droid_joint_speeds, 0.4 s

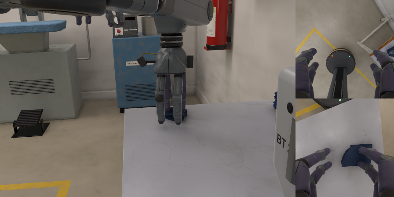R joints 82 97 -92 111 -94 84 165, 438 -459 25, -6 -4 -100, 87 49 -7, 77, tips 22 -48 176, 22 48 176, -22 48 176, -22 -48 176. L joints 105 21 -88 87 -77 98 -23, 530 -67 253, 0 0 -100, 0 -100 0, 151, tips 22 88 176, 22 -88 176, -22 -88 176, -22 88 176. Torso joints 513. Camera -180 -934 330, 70 64 -32, 66 -75 -4

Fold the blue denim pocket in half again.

[0.09, 0.02, 0.22, 0.03, 0.10, 0.28, 0.00, 0.49, 0.000, 0.000, 0.000, 0.000, 0.000, 0.000, 0.000, 0.000, 0.000, 0.000, 0.000, 0.000, 0.00, 0.00, 0.00, 0.00, 0.00, 0.00, 0.00, 0.00, 0.000, 0.000, 0.000, 0.000, 0.000, 0.000, 0.000, 0.000, 0.000, 0.000, 0.000, 0.000, 0.000]
